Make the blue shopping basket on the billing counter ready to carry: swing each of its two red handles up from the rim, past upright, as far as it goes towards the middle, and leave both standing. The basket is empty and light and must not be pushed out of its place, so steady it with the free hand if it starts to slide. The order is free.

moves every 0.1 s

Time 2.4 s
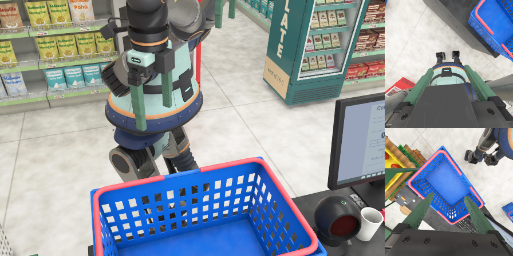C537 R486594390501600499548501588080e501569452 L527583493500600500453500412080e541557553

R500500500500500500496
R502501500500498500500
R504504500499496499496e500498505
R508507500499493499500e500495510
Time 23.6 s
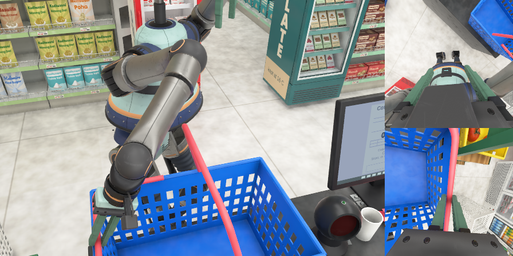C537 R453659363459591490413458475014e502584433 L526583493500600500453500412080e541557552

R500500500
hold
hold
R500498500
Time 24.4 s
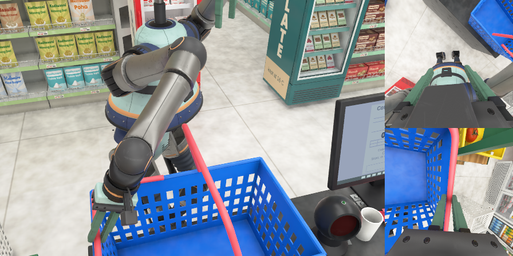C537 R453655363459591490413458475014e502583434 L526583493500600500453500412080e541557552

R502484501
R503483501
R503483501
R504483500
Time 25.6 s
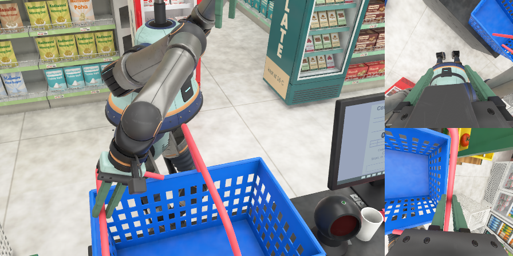C537 R459637365459591490413458475014e501577440 L527583493500600500453500412080e541557552

hold
hold
hold
R501498500
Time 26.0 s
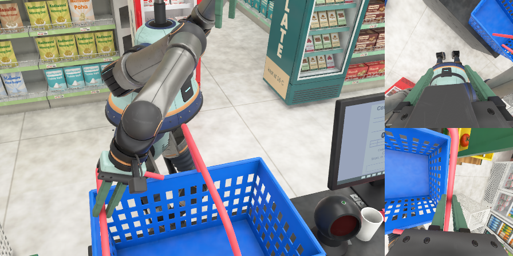C537 R459637365459591490413458475014e502577440 L527583493500600500453500412080e541557552

R503495501
R506492502500500497500
R508489503501500494500e490487502
R511487503502500491500
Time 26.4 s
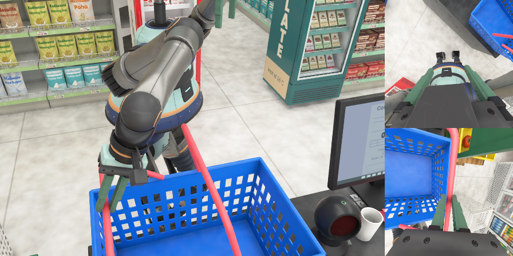C537 R462633365465593491410463475014e500574441 L526583493500600500453500412080e541557552

R514485504503500490500
R516485504503500490500
R516486504503500489500
R517487505503500489500
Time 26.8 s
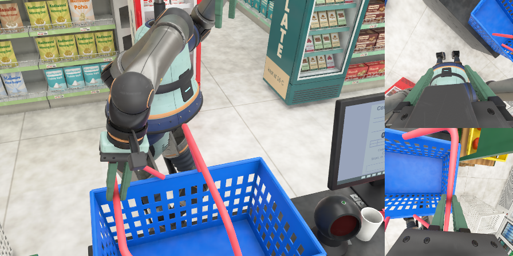C537 R468626367479598496406479473014e494569441 L526583493500600500453500412080e541557552

R517487505503500489500
R518488505503500489500
R518489505503500489500
R518490505503500490500
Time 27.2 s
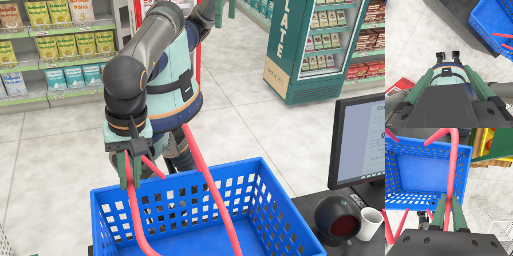C537 R475621370495600500404495473014e489565441 L526583493500600500453500412080e541557552

R518490505503500490500
R519490505503500489500
R519491505503500489500
R520492505503500489500
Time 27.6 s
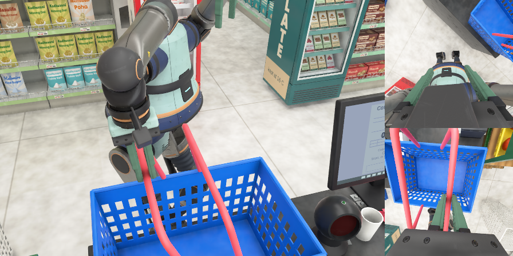C537 R483617372511599505405512473014e485563440 L526583493500600500453500412080e541557552

R520494505503500489500
R520495505503500490500
R520496506503500490500
R521497506503500489500
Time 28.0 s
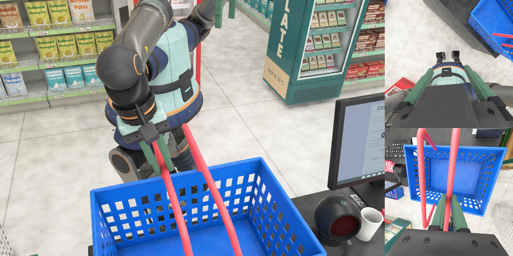C537 R492615374526596509408527473014e483561441 L526583493500600500453500412080e541557552

R520499506503500489500
R518500505502500491500
R515501505502500493500
R512500503502500494500
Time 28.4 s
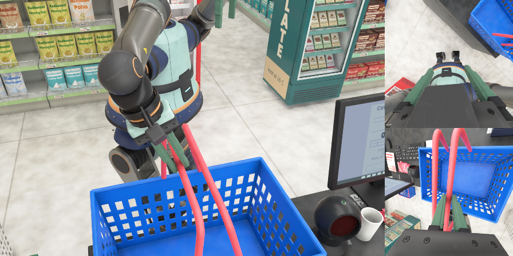C537 R499615376538592512412540475014e481560441 L527583493500600500453500412080e541557552

R508501502502500496500
R503500501500500498500
R501500500500500499500
hold
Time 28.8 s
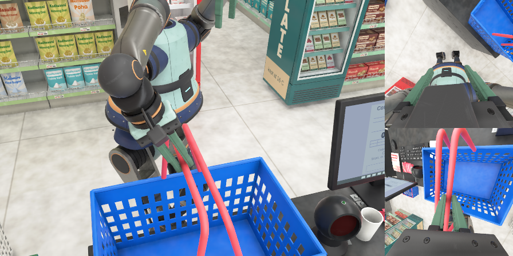C537 R501615377540590514413543475014e481560441 L527583493500600500453500412080e541557552

R500500500
R500500500500500500540
R500500500500500500540
R500500500500500500540
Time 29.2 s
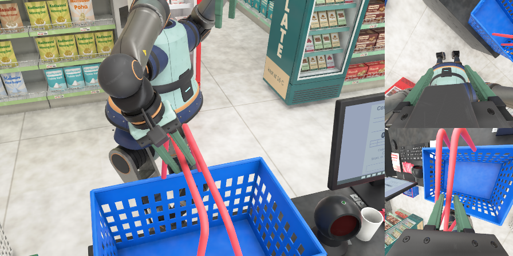C537 R501615377540590514413543475028e481560441 L527583493500600500453500412080e541557552

R500500500500500500533
hold
hold
hold
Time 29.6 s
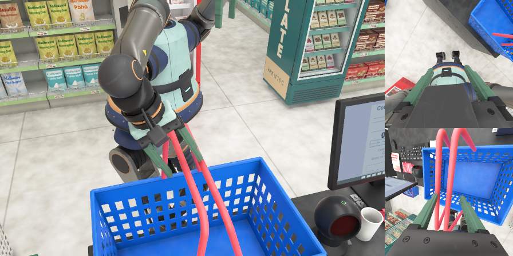C537 R501615377540590514413543475056e481560441 L527583493500600500453500412080e541557552

hold
hold
hold
R502499501
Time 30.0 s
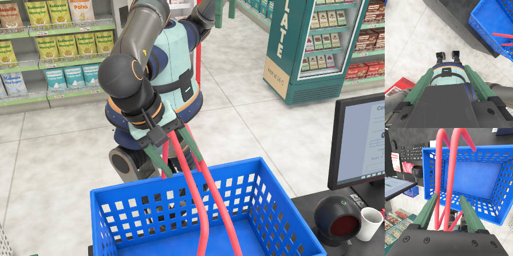C537 R501615377540590514413543475056e481560441 L526583493500600500453500412080e541557552

R505498502
R507497502
R508497502
R508497502
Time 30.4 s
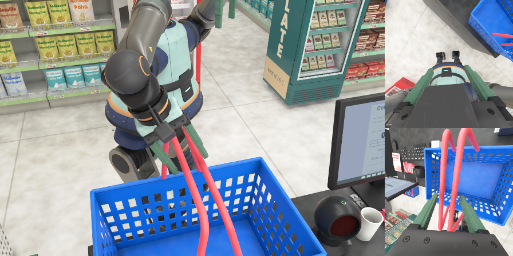C537 R504613378540590514413543475056e482560442 L526583493500600500453500412080e541557552

R507497502
R508498502
R508500502e501498503
R508501502
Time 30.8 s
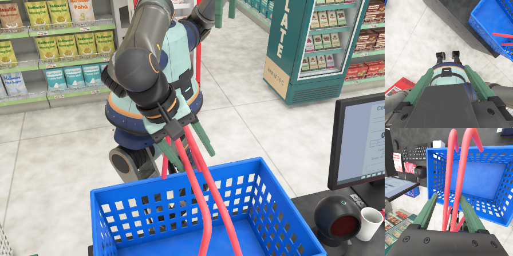C537 R507613379540590514413543475056e483560443 L527583493500600500453500412080e541557552

R507501502
R507502502
R506501502
R505501501
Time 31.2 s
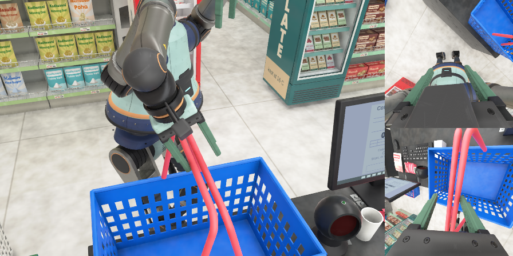C537 R510613380540590514413543475056e484560444 L527583493500600500453500412080e541557553

R504501501
hold
hold
hold
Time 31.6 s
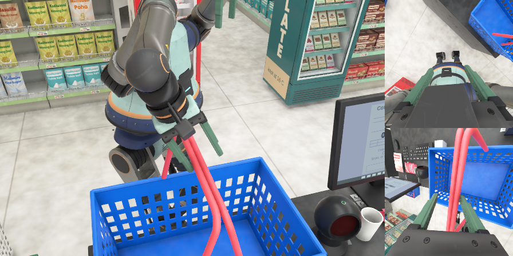C537 R511614380540590514413543475056e485560444 L527583493500600500453500412080e541557553

R500500500
R501500500
R502500501
hold
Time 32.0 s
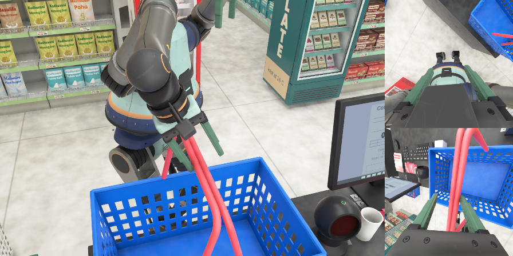C537 R511614380540590514413543475056e485560444 L527583493500600500453500412080e541557553

R501500500
hold
hold
hold
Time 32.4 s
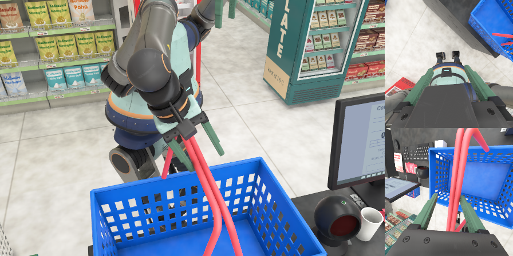C537 R511614380540590514413543475056e485560444 L526583493500600500453500412080e541557553

R498501500500500500524
R497501499
R496497499
R495492499
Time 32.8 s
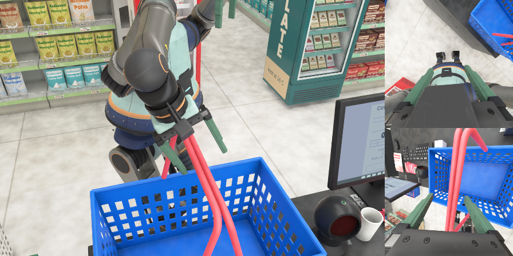C537 R510613380540590514413543475080e485560444 L526583493500600500453500412080e541557553

R493487497
R490483496
R487479496
R486475496
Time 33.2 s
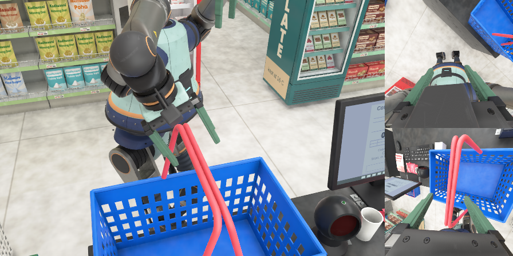C537 R505605378540590514413543475080e481559442 L526583493500600500453500412080e541557553

R485473496
R485473496
R486476496
R489480497
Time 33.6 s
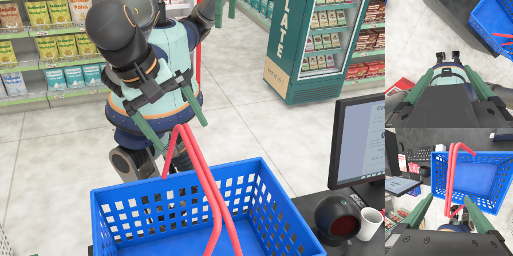C537 R499594376540590514413543475080e475559438 L526583493500600500453500412080e541557553

R493485499
R495490499
R497495499
hold
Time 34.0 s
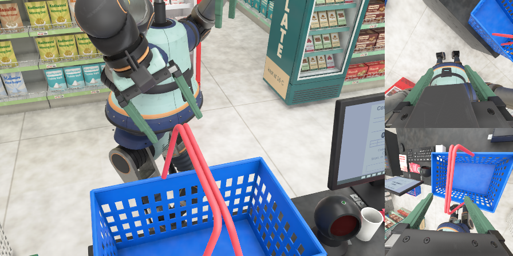C537 R497590376540590514413543475080e472559436 L526583493500600500453500412080e541557553

R500500500
hold
hold
hold
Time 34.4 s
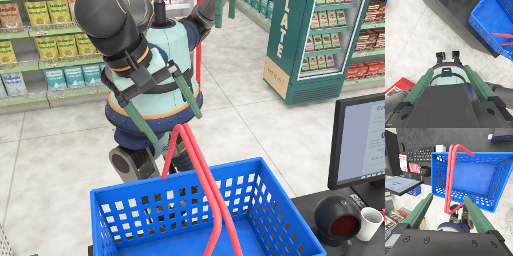C537 R497590376540590514413543475080e472559436 L526583493500600500453500412080e541557553

hold
hold
hold
hold
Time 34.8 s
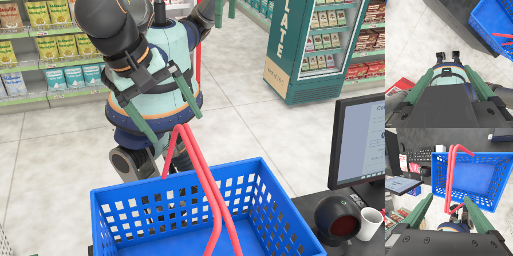C537 R497590376540590514413543475080e472559436 L526583493500600500453500412080e541557553

hold
hold
hold
hold
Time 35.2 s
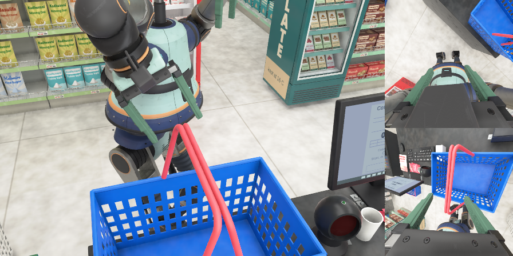C537 R497590376540590514413543475080e472559436 L526583493500600500453500412080e541557553

hold
hold
hold
hold
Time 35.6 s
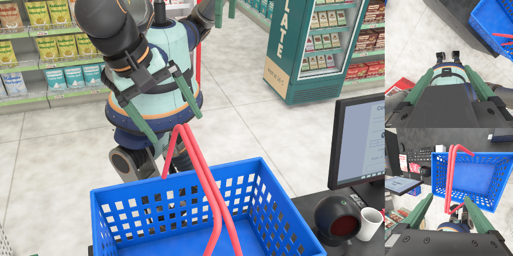C537 R497590376540590514413543475080e472559436 L526583493500600500453500412080e541557553

done
